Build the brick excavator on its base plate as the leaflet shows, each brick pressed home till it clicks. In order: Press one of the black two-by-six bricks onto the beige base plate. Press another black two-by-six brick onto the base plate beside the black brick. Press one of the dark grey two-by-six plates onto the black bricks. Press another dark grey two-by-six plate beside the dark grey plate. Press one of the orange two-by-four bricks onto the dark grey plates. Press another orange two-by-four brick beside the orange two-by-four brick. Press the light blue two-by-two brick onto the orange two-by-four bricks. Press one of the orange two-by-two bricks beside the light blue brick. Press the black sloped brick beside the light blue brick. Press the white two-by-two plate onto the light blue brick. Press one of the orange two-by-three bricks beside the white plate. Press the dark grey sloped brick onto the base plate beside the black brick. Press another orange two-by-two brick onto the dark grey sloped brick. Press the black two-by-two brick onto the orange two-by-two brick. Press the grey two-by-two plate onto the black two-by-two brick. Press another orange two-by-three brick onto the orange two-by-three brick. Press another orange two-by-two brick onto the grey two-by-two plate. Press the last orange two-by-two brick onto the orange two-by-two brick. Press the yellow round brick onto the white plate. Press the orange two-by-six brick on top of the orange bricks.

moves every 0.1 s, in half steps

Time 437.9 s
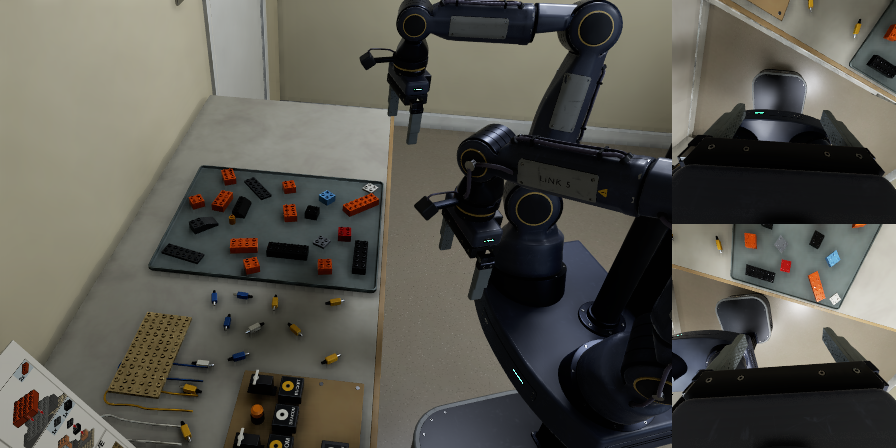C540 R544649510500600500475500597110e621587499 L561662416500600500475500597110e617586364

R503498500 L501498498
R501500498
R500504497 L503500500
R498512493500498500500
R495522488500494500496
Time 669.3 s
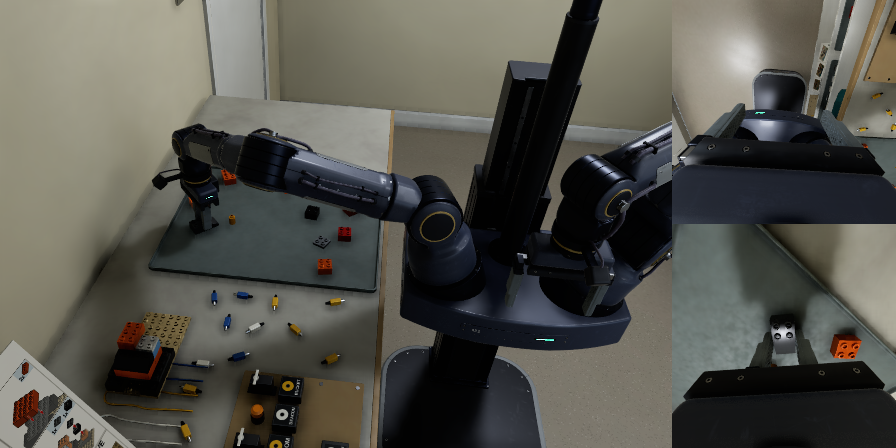C540 R430722513500600501441499581030e478637457 L593662398500600500401500513110e662586430

R502490501
R502486501
R500480500
R501474498
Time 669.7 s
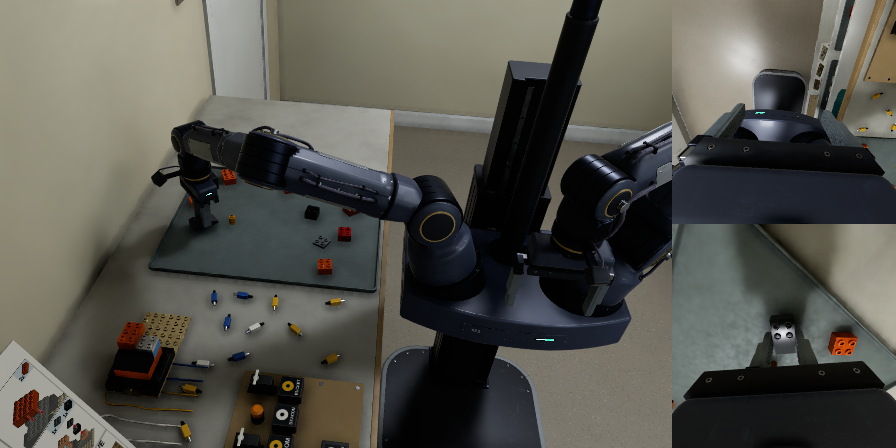C540 R430719514500600501441499581030e478636457 L593662398500600500401500513110e662586430

R501472498
R501470496
R500474490
R498476483
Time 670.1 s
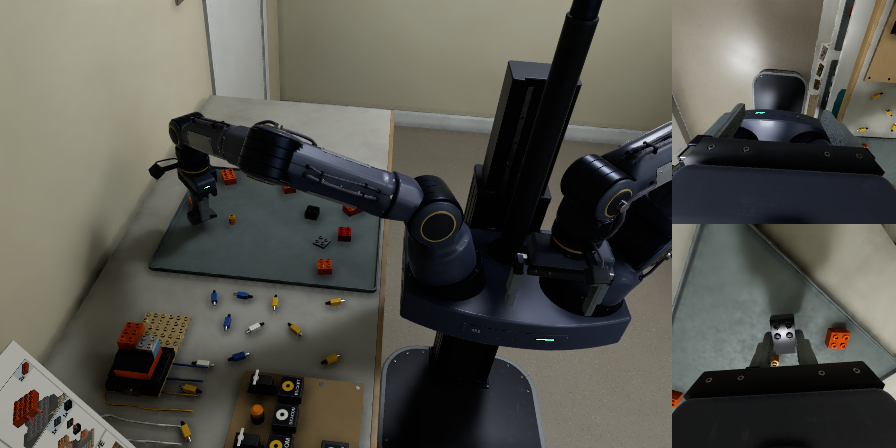C540 R429714512500600501441499580030e480632456 L593662398500600500401500513110e662586430

R498484477500502500500e504498483
R498490475500504500500
R499496473500508500500
R499498473500512500500
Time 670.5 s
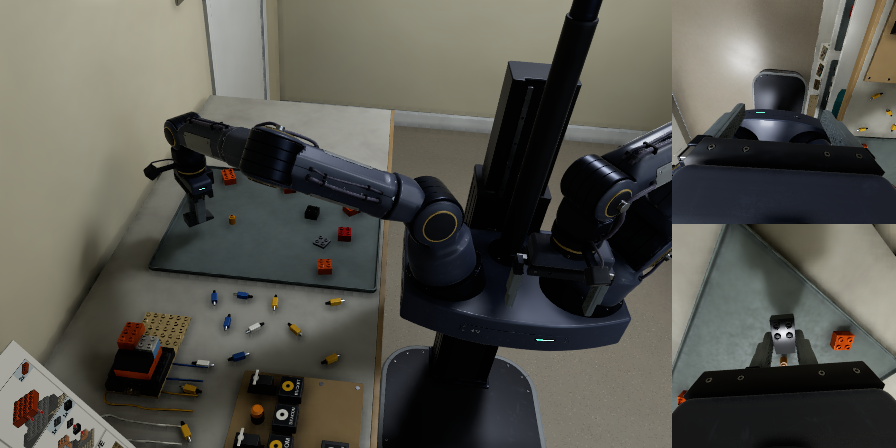C540 R429711507500600501443499582030e481631452 L593662398500600500401500513110e662586430

R500500472500518500500
R499498470500522500500
R497498472500528500500
R498498475500530500500
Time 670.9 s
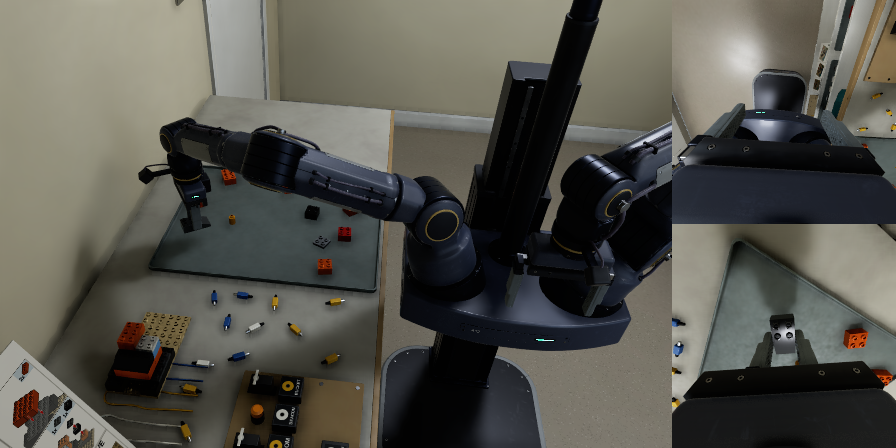C540 R428711502500600501454499589030e482631448 L593662398500600500401500513110e662586430

R499500473497532500500
R499500473497534500500
R499498473500534500500e502508476
R499498473500532500500
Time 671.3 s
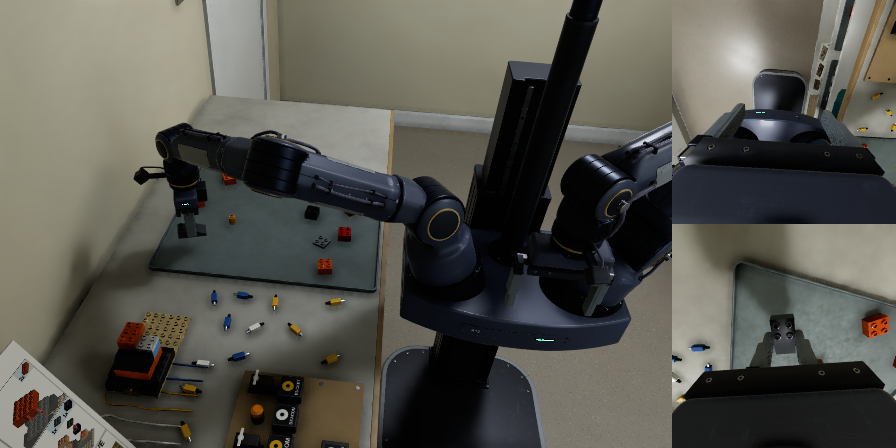C540 R427712495500600500481500598030e483631444 L593662398500600500401500513110e662586430

R497498472500532500500
R496498473500532500500
R497500472500532500500
R499500470500534500500
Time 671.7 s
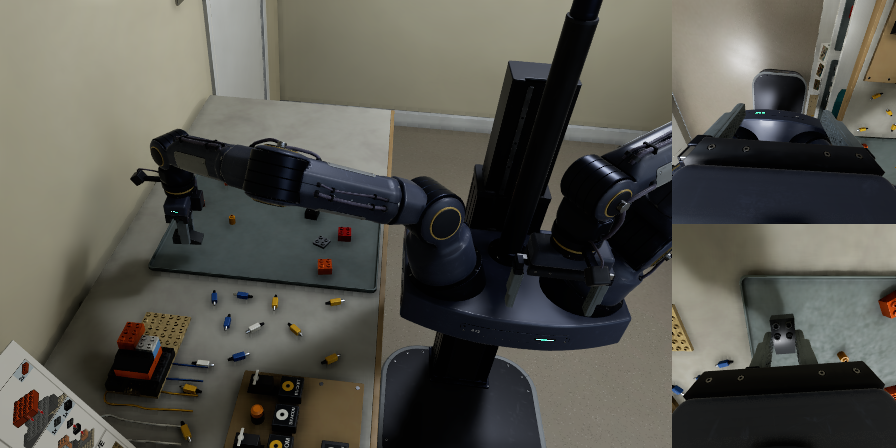C540 R426712489500600501505499600030e484632439 L593662398500600500401500513110e662586430

R499500473500534500500
R499500473500532500500e503510477
R497498472499532502500
R497498472499532502500
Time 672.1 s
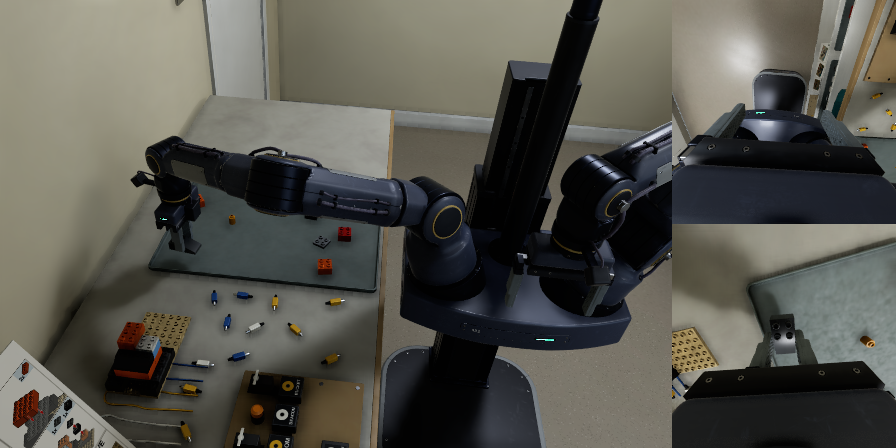C540 R425712483500600501529499596030e485633435 L593662398500600500401500513110e662586430

R499498473500534500500
R499498473500534500500
R499498473500532500500
R499500473498532499500e505512481
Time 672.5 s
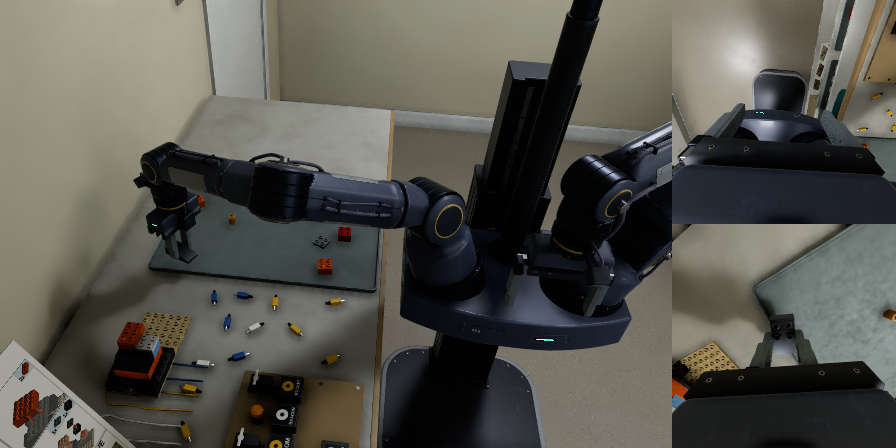C540 R425712477500600501549499587030e486634431 L593662398500600500401500513110e662586430

R497500472499534502500
R497500472499534502500
R497498472500532500500
R499496473500532500500
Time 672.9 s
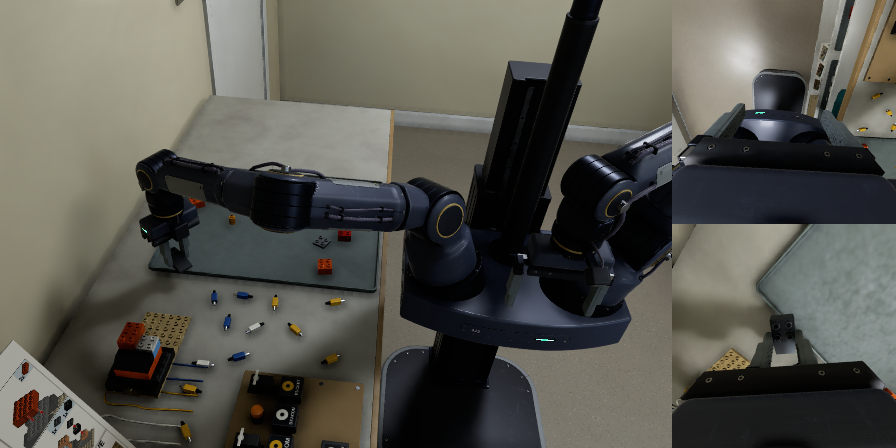C540 R424712471500600500569500573030e487636427 L593662398500600500401500513110e662586430

R499498473500534500500
R500498474500534500500e504512483
R500498474500532500500
R499496473499532502500
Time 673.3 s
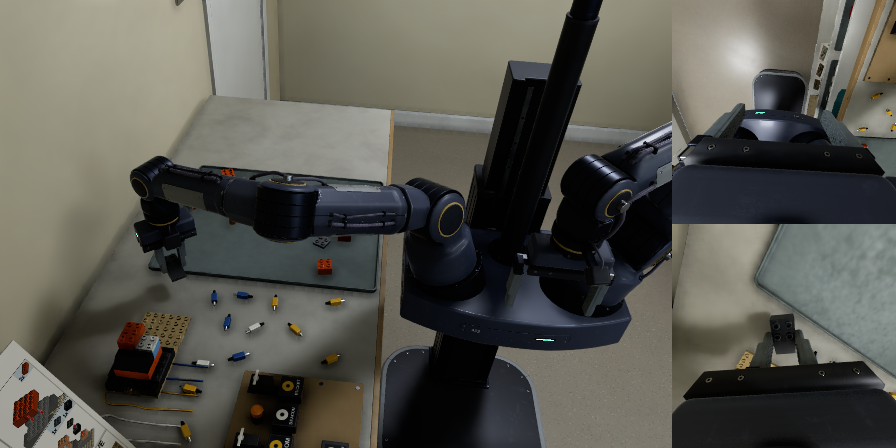C540 R423712465500600501586499551030e489638423 L593662398500600500401500513110e662586430

R499498473499534502500
R497498472500534500500
R497498472500532500500
R499498473500532500500e504514485
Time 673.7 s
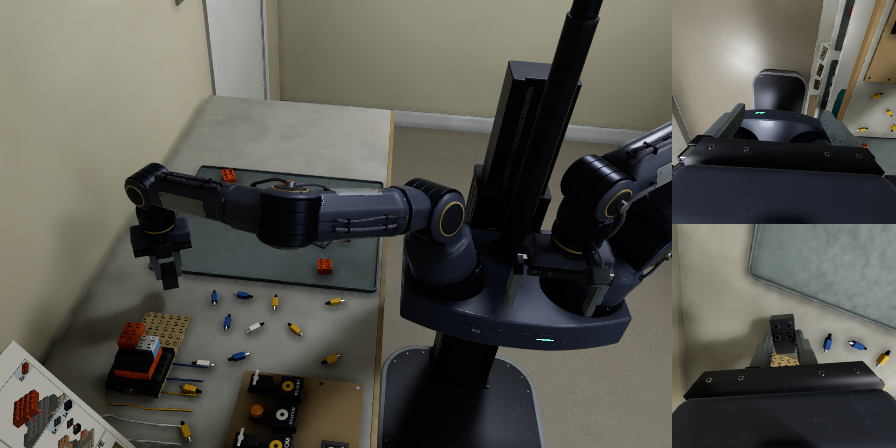C540 R423712458500600500596500528030e490639420 L593662398500600500401500513110e662586430

R499498473498532499500
R497498472498532499500
R496498473499532502500
R498500475499528502500
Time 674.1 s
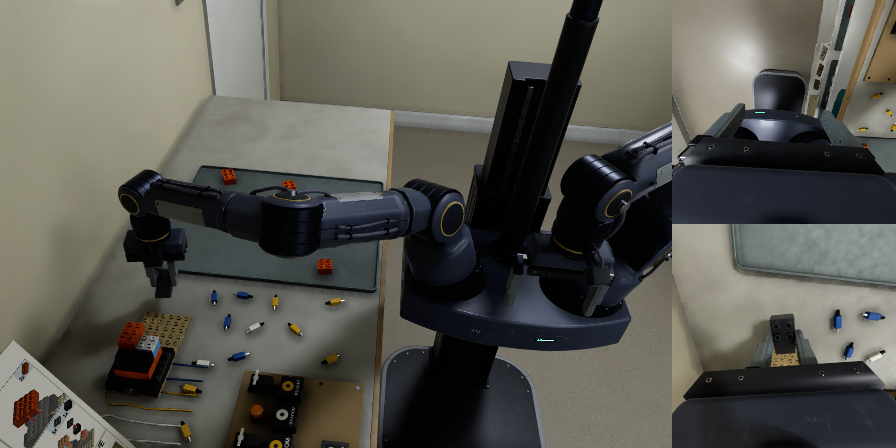C540 R422712452501600500600499505030e491641418 L593662398500600500401500513110e662586430

R499500473500524500500
R499500473500518500500
R499498470500512500500
R497498472500508500500
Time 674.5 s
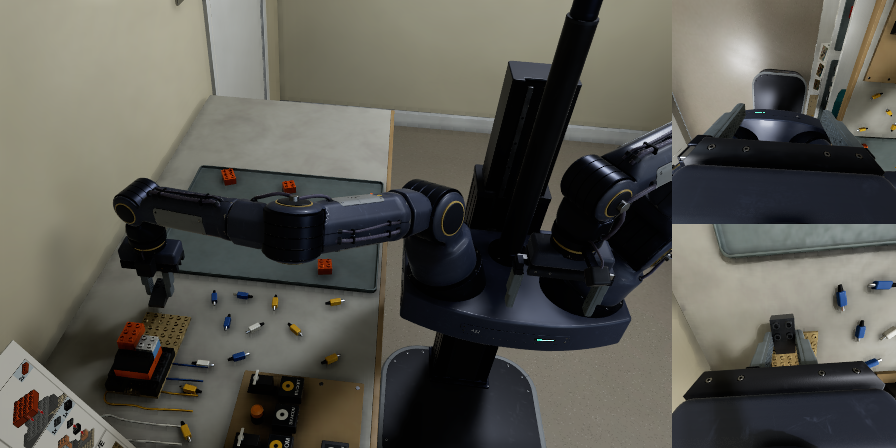C540 R421712446500600500600499490030e492642416 L593662398500600500401500513110e662586430

R497500472e505512488
R499500473
R499500473499500502500
R499500473
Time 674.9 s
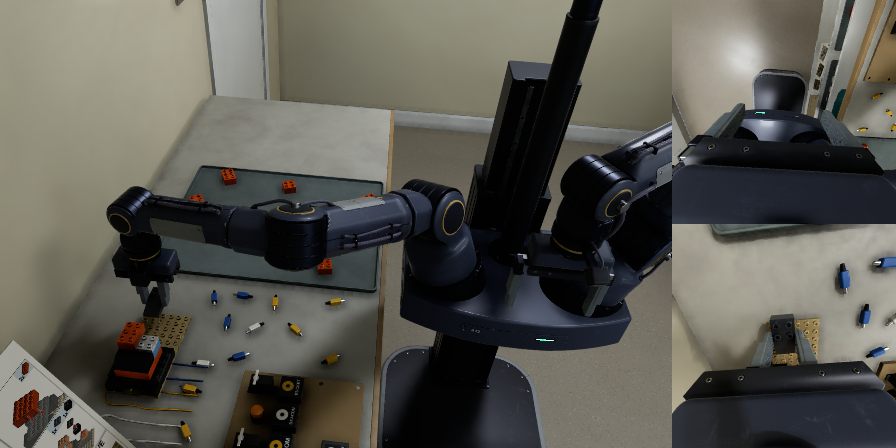C540 R420713441501600500599499489030e493643414 L593662398500600500401500513110e662586430

R499500473
R499498473
R499502473
R498506475
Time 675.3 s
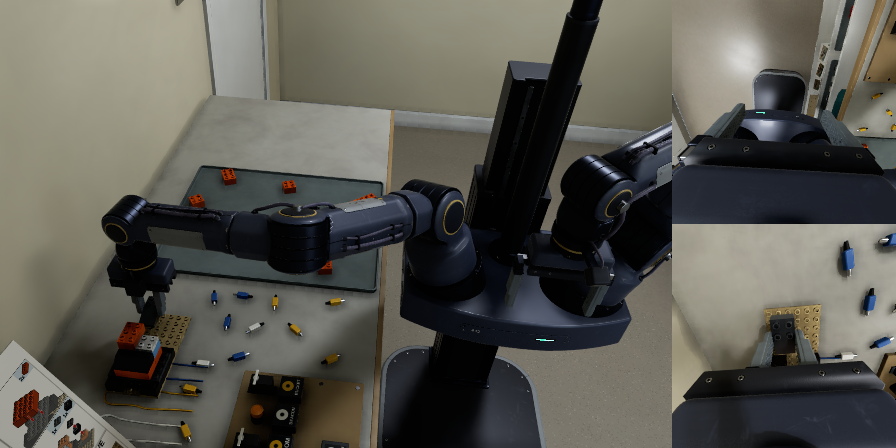C540 R420713434500600499599500488030e494644412 L593662398500600500401500513110e662586430

R498510480
R497512487
R501514496
R502512501
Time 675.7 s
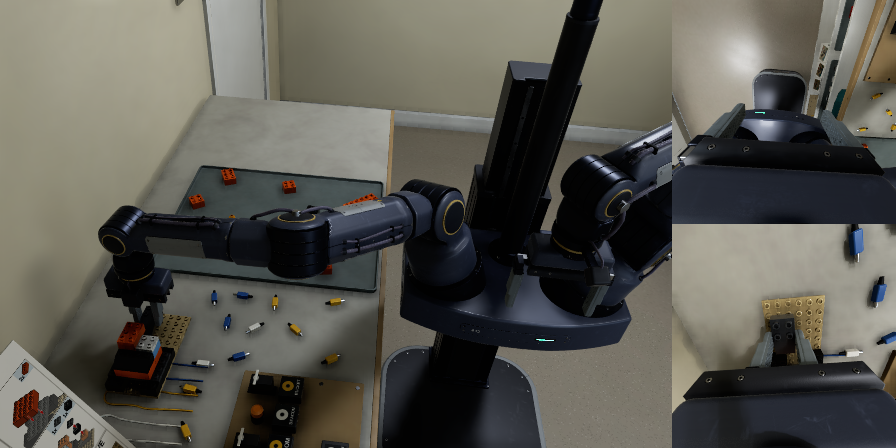C540 R419716431500600499599500489030e494645412 L593662398500600500401500513110e662586430

R502508501
hold
R502500501
hold
hold
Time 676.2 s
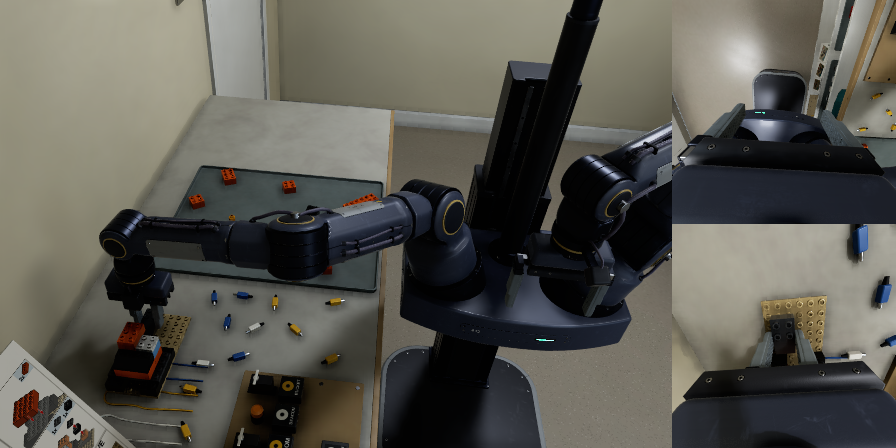C540 R419718431500600499599500489030e494646412 L593662398500600500401500513110e662586430

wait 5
R503500503
R503502503
R503504503501502498500
R503504503e501512496
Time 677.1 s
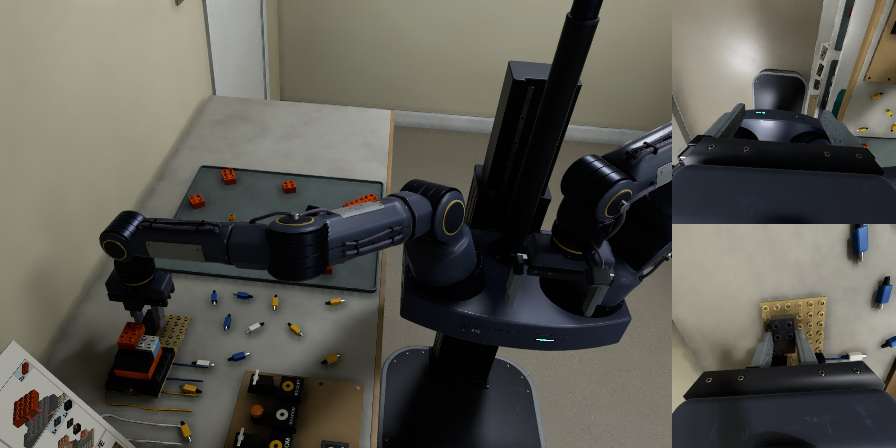C540 R419719431501600500599499488030e494647412 L593662398500600500401500513110e662586430

R505504504
R503504503
R503504500
R502502501
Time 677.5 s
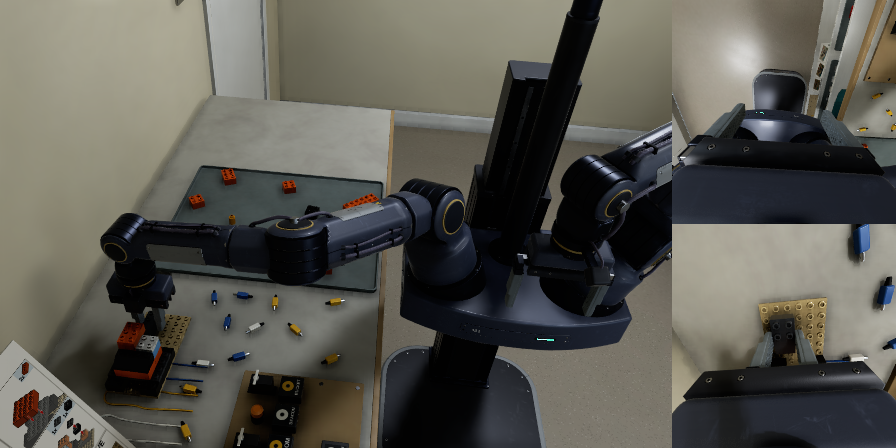C540 R419720431501600500599499488030e494648411 L593662398500600500401500513110e662586430

R503500503
hold
R502498501
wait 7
R502504501
R502508501
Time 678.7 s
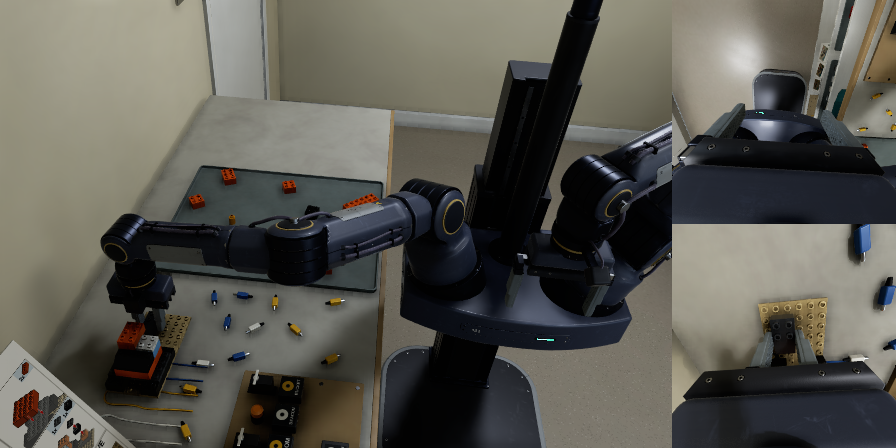C540 R419720431501600500599499488030e493648411 L593662398500600500401500513110e662586430

R502514501
R502520501
R502522501
R502522501
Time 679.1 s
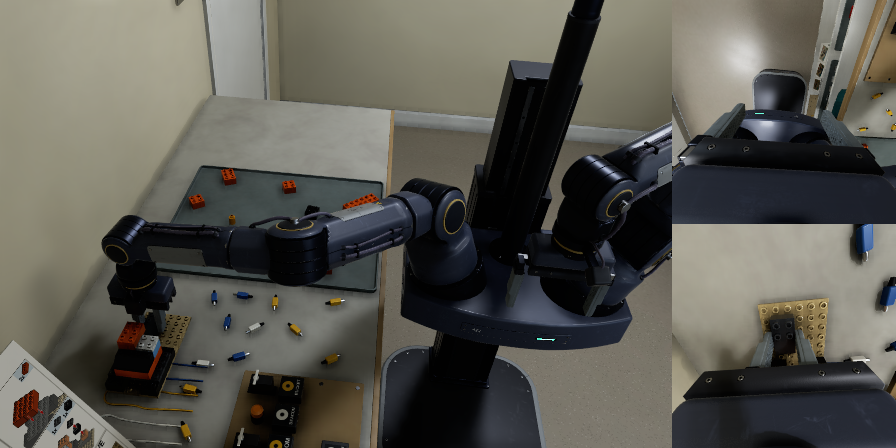C540 R419721431501600500599499488030e493649411 L593662398500600500401500513110e662586430

R502522501
R502524501
R502526501
hold
hold
R502528501
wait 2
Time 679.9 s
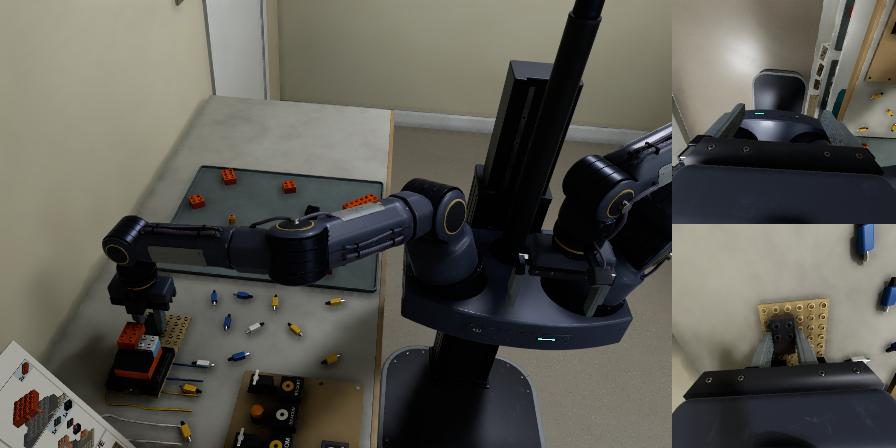C540 R419722431500600500599500488030e493649411 L594662398500600500401500513110e662586430

hold
R502522501
R502514501
R502506501
R502504501
R502502501
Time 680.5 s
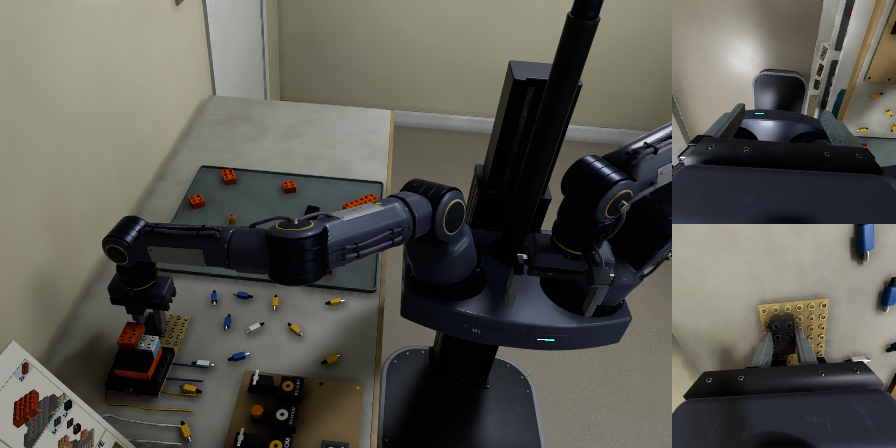C540 R419722431500600500599500488030e493648411 L593662398500600500401500513110e662586430

R502500501
R503498503
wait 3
R502498501500500500514
R502498501500500500511
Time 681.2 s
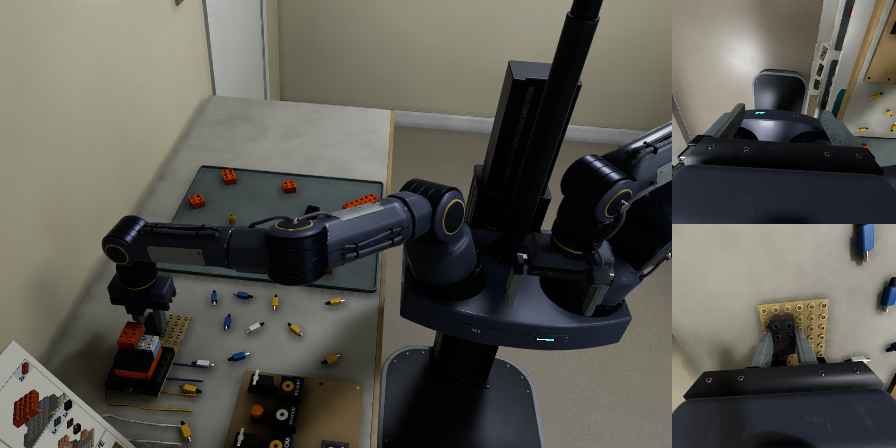C540 R419722431501600500599499488030e493648411 L593662398500600500401500513110e662586430

hold
hold
hold
hold
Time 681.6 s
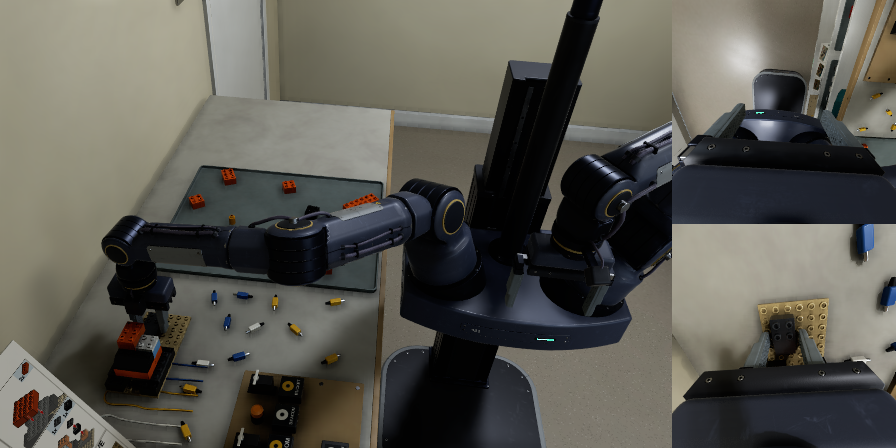C540 R419722431501600500599499488041e493648411 L593662398500600500401500513110e662586430

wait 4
R502490501
R502480501
R503462503
R504452508
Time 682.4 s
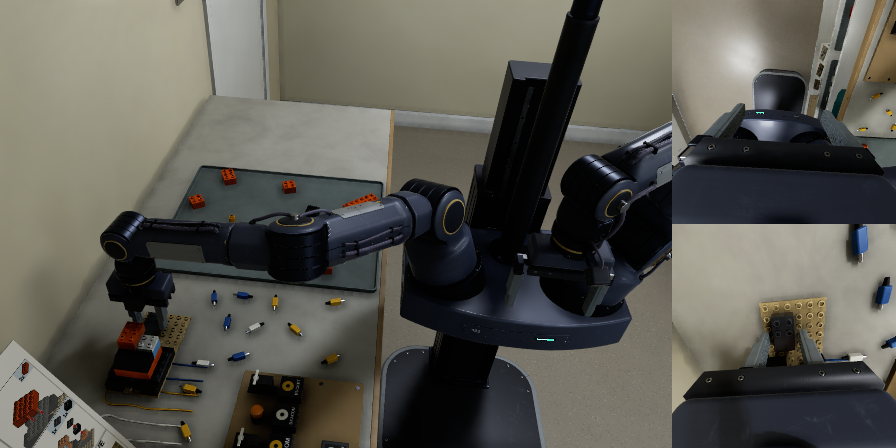C540 R419718431501600500599499488041e494646411 L593662398500600500401500513110e662586430

R504450529
R503458557e492484519
R501476587500498500500
R501492602500496500500
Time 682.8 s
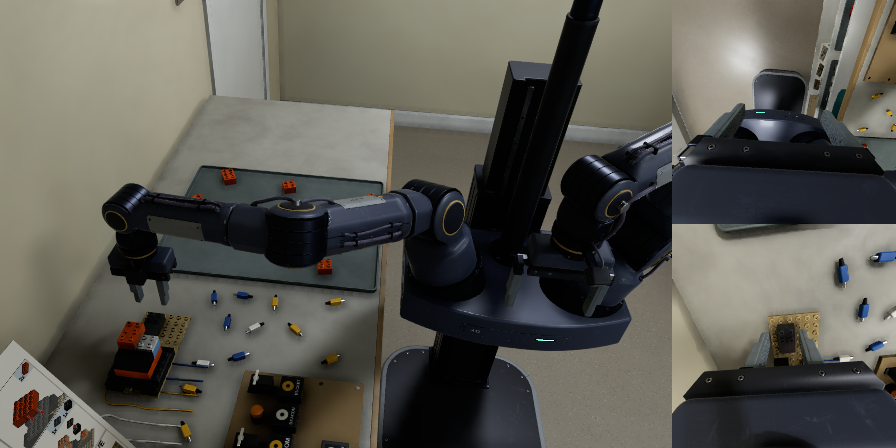C540 R419710442501600500599499488041e492642415 L593662398500600500401500513110e662586430

R504496612500490500500
R505496610500484500500e470498545
R505496608500480500500
R505498608500478500500
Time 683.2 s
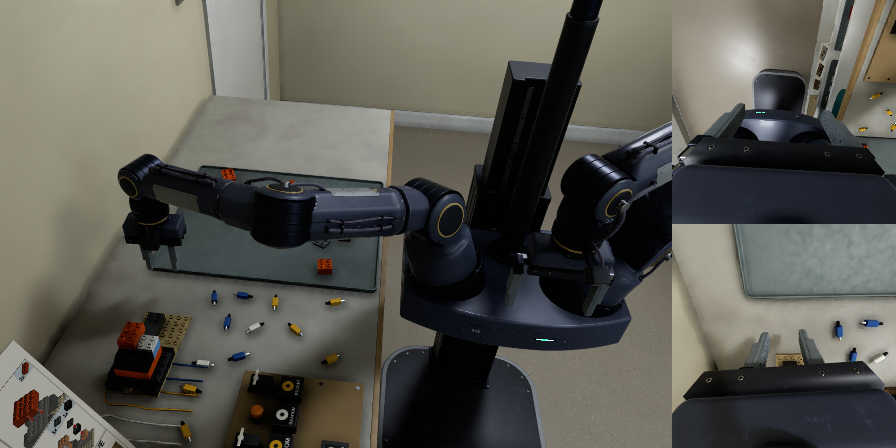C540 R420709465501600500600499499041e486640425 L593662398500600500401500513110e662586430

R506496609500478500500e471502557
R506496612500478500500
R508496610500478500500
R506496606500478500500e475510565
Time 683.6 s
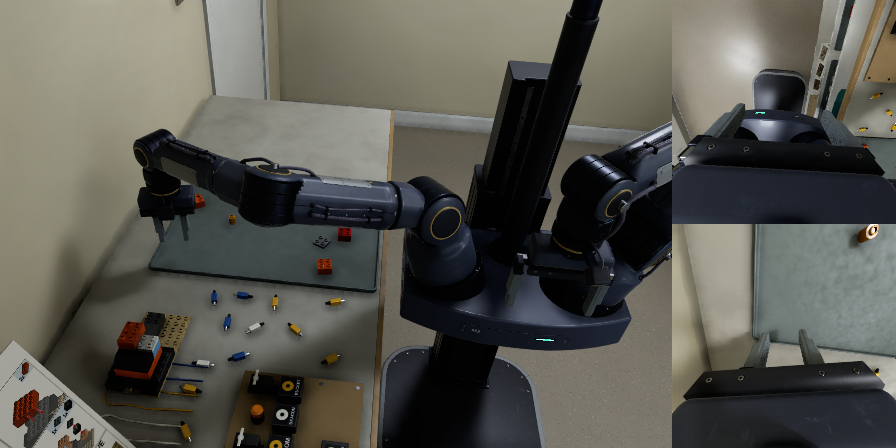C540 R420709485501600500599499513041e480640439 L593662398500600500401500513110e662586430

R505496608502478501500
R503498609502478501500
R503498609499478502500
R506500606499478502500e485524587
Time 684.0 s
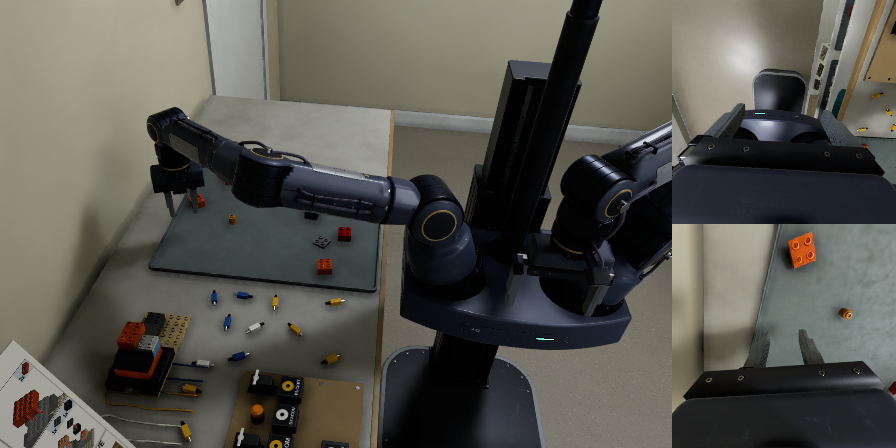C540 R421709508501600500596499529041e476643455 L593662398500600500401500513110e662586430

R505508600500478500500
R504516586500478500500
R506516575502480501500
R506514559502486501500
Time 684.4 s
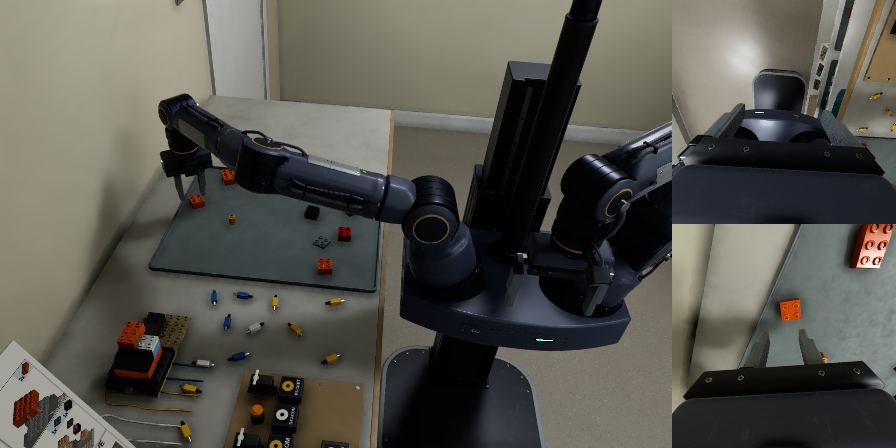C540 R421711528501600500590499545041e474648472 L593662398500600500401500513110e663587430

R503510537500492500500
R502506523
R501502511
hold
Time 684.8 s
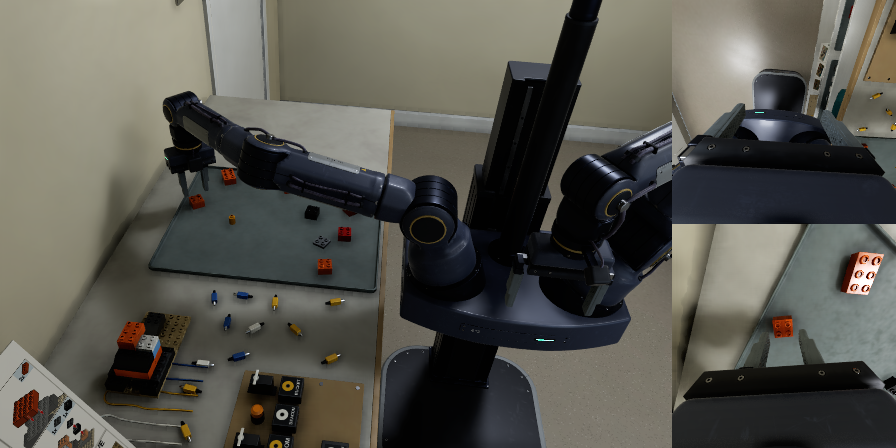C540 R422714536501600500587499549041e474651478 L593662398500600500401500513110e663587430

hold
hold
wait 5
R503500500
R501504498499498502500
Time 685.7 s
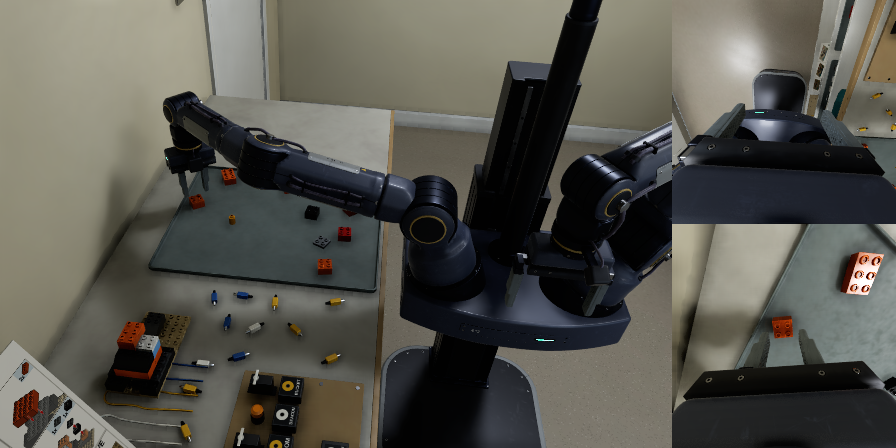C540 R422714536501600500587499549041e474651477 L593662398500600500401500513110e663587430

R501510498
R502516501
R502522501
R503526500
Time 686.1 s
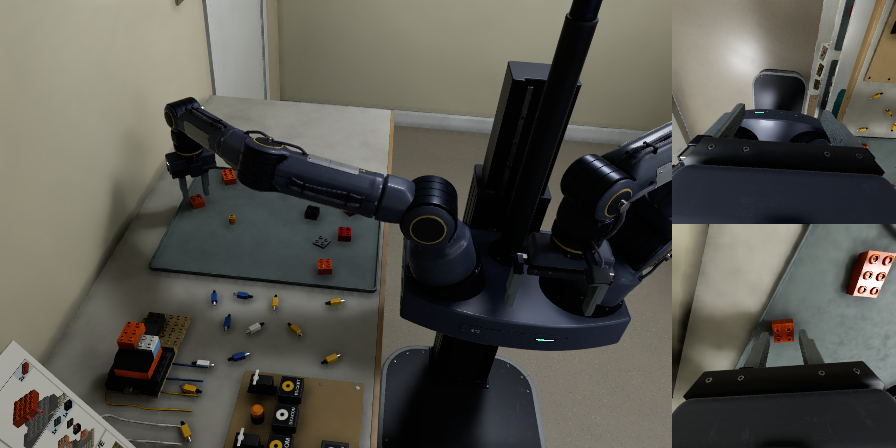C540 R422717536500600500587500550041e474652478 L593662398500600500401500513110e663587430

R503522500
R503518500
R503512500e498514496
R501508498
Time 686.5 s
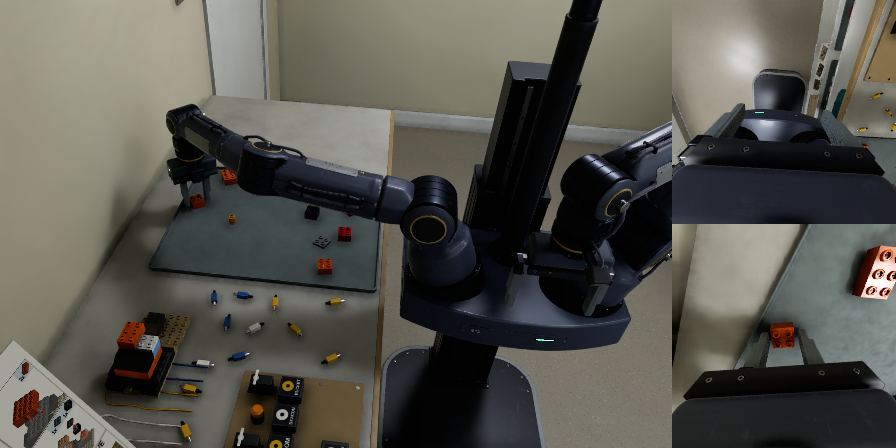C540 R422722535500600500587500550041e474654477 L593662398500600500401500513110e663587430

hold
hold
hold
R502498501502500501460
R502498501502500501460
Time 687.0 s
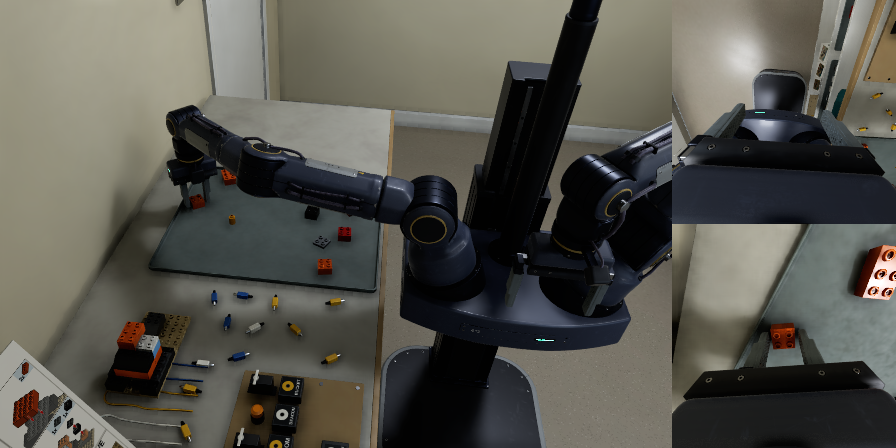C540 R422722535500600500587500550041e473655477 L593662398500600500401500513110e663587430

R503498500500500500460
hold
R502498501500500500465
hold
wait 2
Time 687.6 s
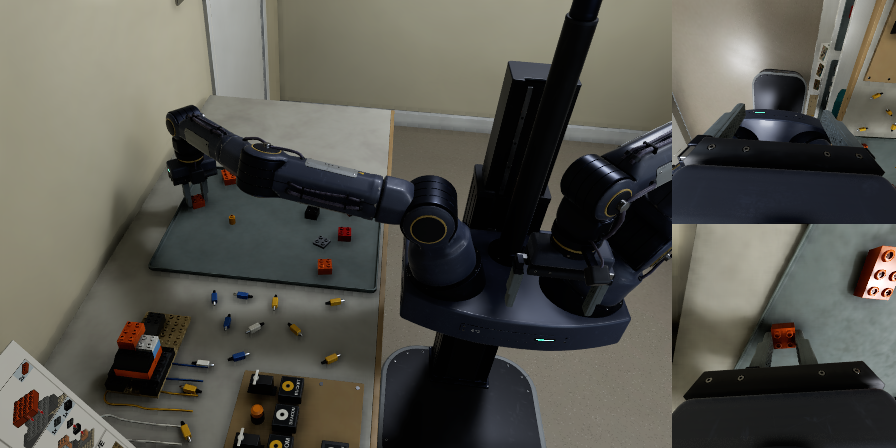C540 R422722536500600500587500550030e473655477 L593662398500600500401500513110e663587430

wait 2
R503492500
R503482500
R503468500
R502458494
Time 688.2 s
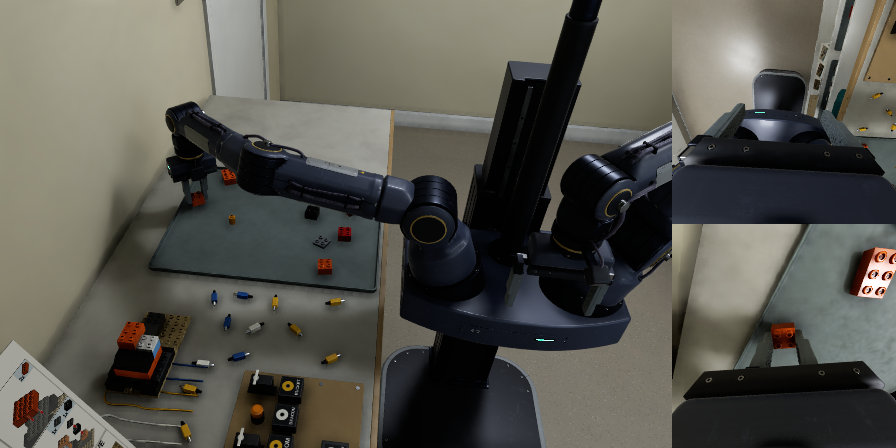C540 R422719535500600500587500550030e474653476 L593662398500600500401500513110e663587430

R503456474499496502500
R501460449500490500500
R500474425500482500500e500474430
R497488409500474500500
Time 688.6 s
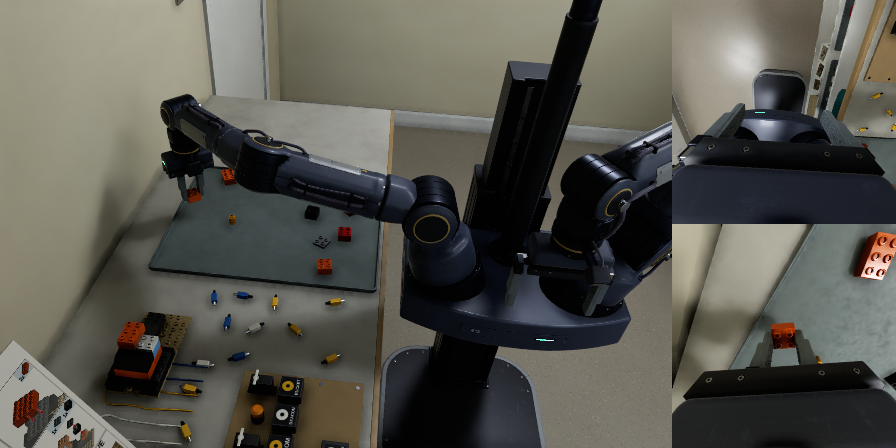C540 R422711526500600500583500556030e474647467 L593662398500600500401500513110e663586430

R498494405500470500500
R499494403501468498500
R500492406498468499500
R498492408498468499500e517482436
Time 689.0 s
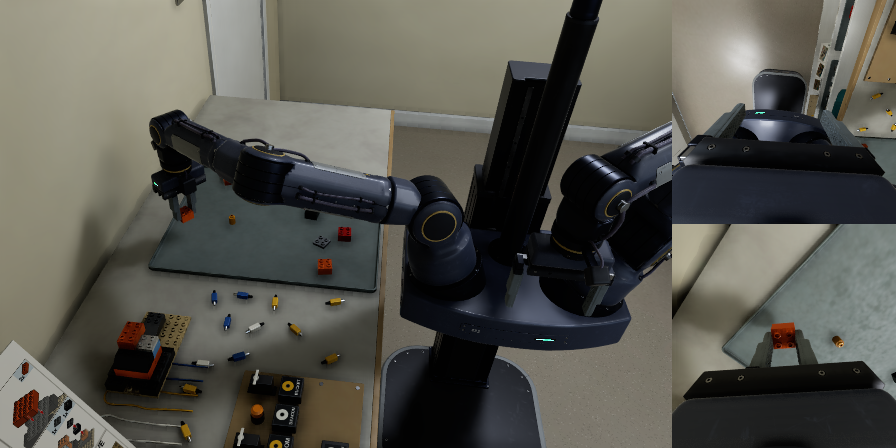C540 R421710505500600500568500573030e477640451 L593662398500600500401500513110e662586430

R498492408500468500500
R499494403500466500500
R501492408500468500500
R501490408500468500500e528486448
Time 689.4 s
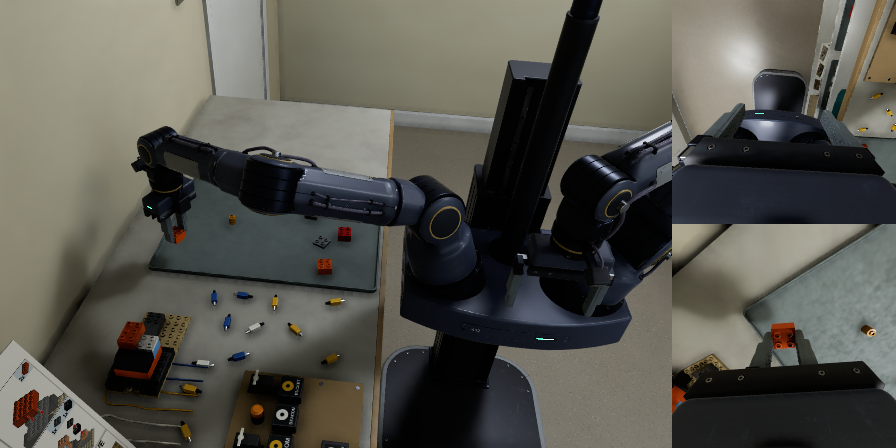C540 R420709485500600500549500587030e482636438 L593662398500600500401500513110e662586430

R502492406500468500500
R502494406498468499500
R498496405498468499500e523494457
R497500407500470500500
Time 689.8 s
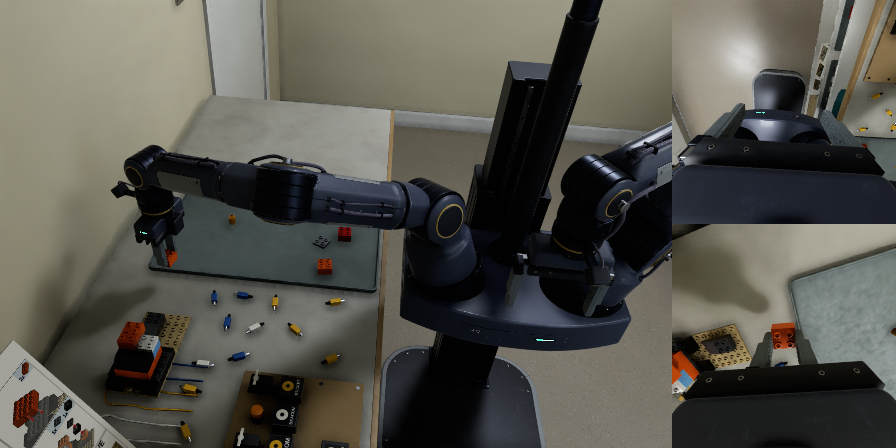C540 R420708465500600500527500596030e488633428 L593662398500600500401500513110e662586430

R498502405500474500500
R501500405500480500500
R502500413500490500500e520508467
R499502419
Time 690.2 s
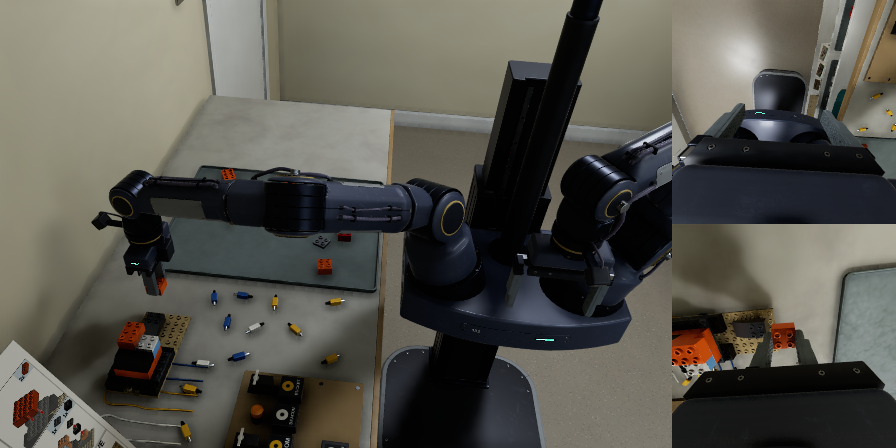C540 R420709447500600500513500599030e493634420 L593662398500600500401500513110e662586430

R500510438
R500516459
R501516480
R502510494
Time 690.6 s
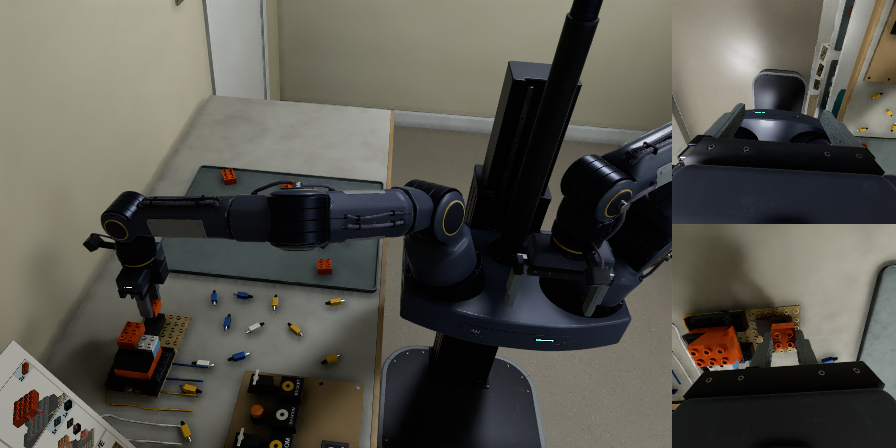C540 R419712435500600500512500599030e494636417 L593662398500600500401500513110e662586430

R503506503
R503504503
hold
hold
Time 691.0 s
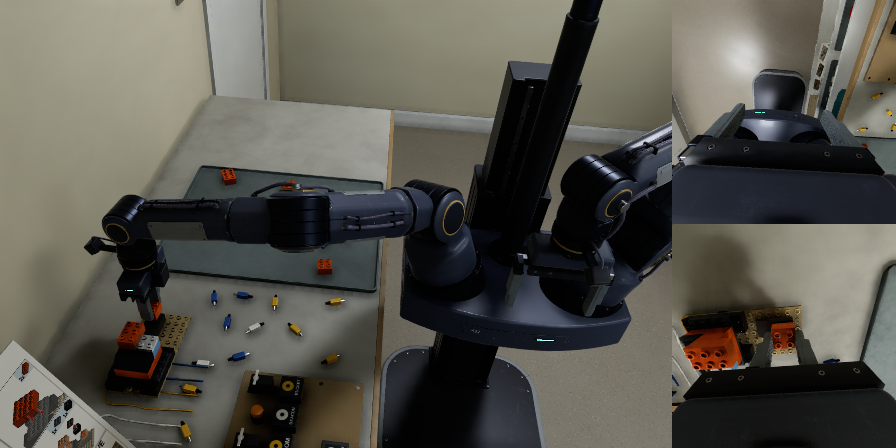C540 R419713435500600500512500599030e494636417 L593662398500600500401500513110e662586430

hold
hold
hold
R502498504
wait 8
R504498501
